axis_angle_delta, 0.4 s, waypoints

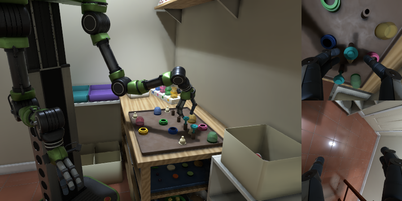R 471 -320 855, 66 -17 -73, 71 -18 68, 126, tips 0 -75 146, 12 74 147, -12 74 147. L 586 377 905, 0 0 -100, 46 89 0, 53, tips 0 36 145, 12 -35 146, -12 -35 146. Base. Camera 994 -642 1350, -51 80 -32, 84 54 0

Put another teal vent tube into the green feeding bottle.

right position: 0.0 0.0 0.0; index: 0.0 0.0 0.0; middle: 0.0 0.0 0.0
left position: 0.0 -0.1 -2.0; rotation: 0.58 -0.81 0.02 0.4; gripper: 5.3; thumb: 0.0 0.0 0.0; index: 0.0 0.0 0.0
base: 0.0 0.0 0.0
